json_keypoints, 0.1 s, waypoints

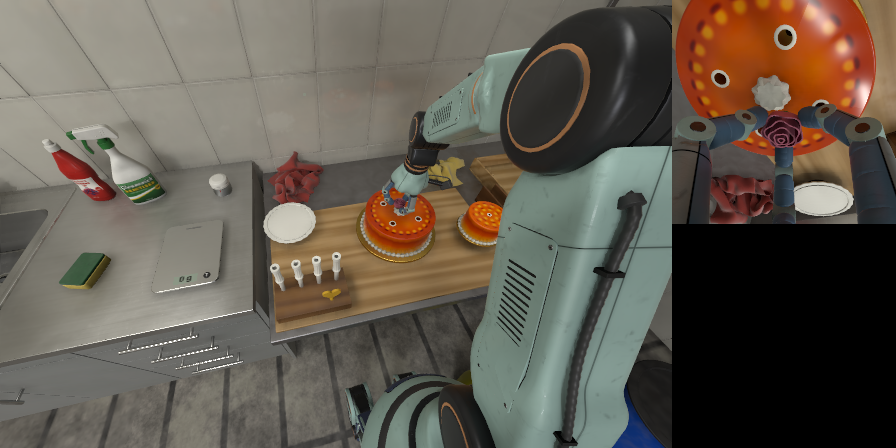R 487 -93 160, 12 1 -99, -51 86 -5, 30, tips 0 -24 146, 20 11 146, -19 11 146. Base. Camera 46 194 686, 60 -13 -79, -21 -98 0
{"arm": {"points": [472.8, -94.4, 278.9, 499.5, -114.7, 160.9, 473.9, -71.3, 158.5], "thumb": [0.0, -24.5, 145.7], "index": [19.8, 11.0, 146.0], "middle": [-19.4, 11.2, 146.0]}, "base": [0.0, 0.0, 0.000]}

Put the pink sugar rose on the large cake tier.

{"arm": {"points": [482.6, -109.9, 260.3, 506.1, -125.6, 142.3, 488.1, -94.9, 140.1], "thumb": [0.0, -19.2, 143.7], "index": [13.5, 6.7, 143.1], "middle": [-12.3, 7.1, 143.3]}, "base": [0.4, -0.2, 0.001]}
